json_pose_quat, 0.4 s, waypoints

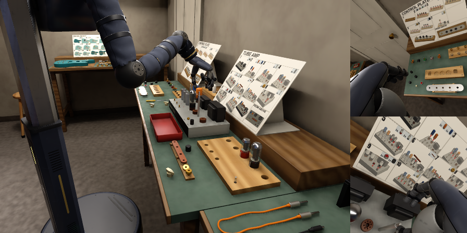R 465 -347 201, 0 0 -100, 76 -65 0, 43, tips 15 18 124, 24 76 126, 6 76 126, -10 40 66, -21 39 60. L 459 329 454, 0 0 -100, -100 0 0, 96, tips 15 12 123, 21 -106 124, 4 -106 125, -13 -107 122, -28 -104 102. Base. Camera -291 -955 450, 64 66 -38, 72 -69 0
{"right": {"position": [0.465, -0.347, 0.201], "rotation": [0.001, 0.909, 0.417, -0.002], "gripper": 0.043, "thumb": [0.015, 0.018, 0.124], "index": [0.024, 0.076, 0.126], "middle": [0.006, 0.076, 0.126], "ring": [-0.010, 0.040, 0.066], "little": [-0.021, 0.039, 0.060]}, "left": {"position": [0.459, 0.329, 0.454], "rotation": [0.000, 0.707, -0.707, 0.000], "gripper": 0.096, "thumb": [0.015, 0.012, 0.123], "index": [0.021, -0.106, 0.124], "middle": [0.004, -0.106, 0.125], "ring": [-0.013, -0.107, 0.122], "little": [-0.028, -0.104, 0.102]}, "base": [0.000, 0.000, 0.000]}

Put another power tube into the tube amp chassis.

{"right": {"position": [0.411, -0.479, 0.180], "rotation": [0.000, 0.843, 0.537, -0.003], "gripper": 0.044, "thumb": [0.015, 0.017, 0.125], "middle": [0.006, 0.077, 0.126]}, "left": {"position": [0.459, 0.330, 0.454]}}
